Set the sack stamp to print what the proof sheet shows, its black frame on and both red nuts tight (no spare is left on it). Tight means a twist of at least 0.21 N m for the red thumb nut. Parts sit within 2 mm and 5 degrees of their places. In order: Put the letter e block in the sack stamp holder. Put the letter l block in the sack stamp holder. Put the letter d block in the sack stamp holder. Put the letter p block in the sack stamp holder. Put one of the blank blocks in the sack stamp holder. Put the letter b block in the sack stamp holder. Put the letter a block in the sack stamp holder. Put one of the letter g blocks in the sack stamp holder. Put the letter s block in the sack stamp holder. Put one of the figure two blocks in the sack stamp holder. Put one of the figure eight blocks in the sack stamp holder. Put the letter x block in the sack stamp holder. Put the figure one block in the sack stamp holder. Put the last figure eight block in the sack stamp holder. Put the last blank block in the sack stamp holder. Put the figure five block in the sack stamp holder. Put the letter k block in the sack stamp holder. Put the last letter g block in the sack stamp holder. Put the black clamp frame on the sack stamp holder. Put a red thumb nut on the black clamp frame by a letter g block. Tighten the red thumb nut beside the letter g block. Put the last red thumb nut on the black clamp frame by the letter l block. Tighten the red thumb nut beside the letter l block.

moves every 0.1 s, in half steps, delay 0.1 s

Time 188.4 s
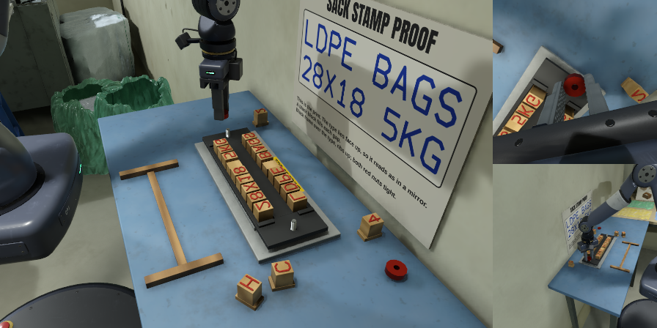C537 R488601429500600500514500599027e437482397

R509502480500464500500
R505500487500478500500
R501500494
hold
hold
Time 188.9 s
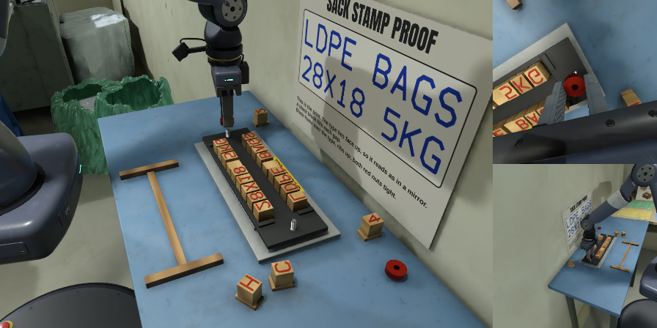C537 R490602424500600500483500598027e439483395

hold
R499502497
R501506498
R501510498
R500510500
R498508499
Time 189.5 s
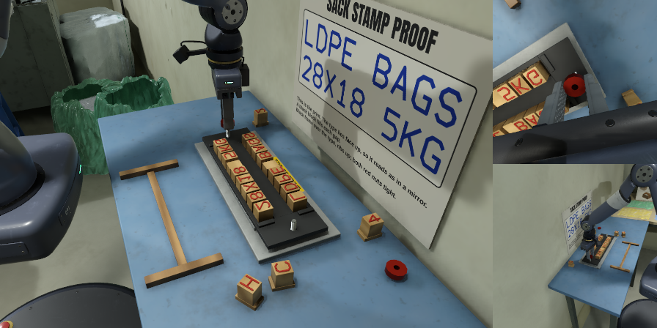C537 R491603424500600500483500599027e440483395

R498506499
hold
hold
hold
R500504500
R500510500500498500500
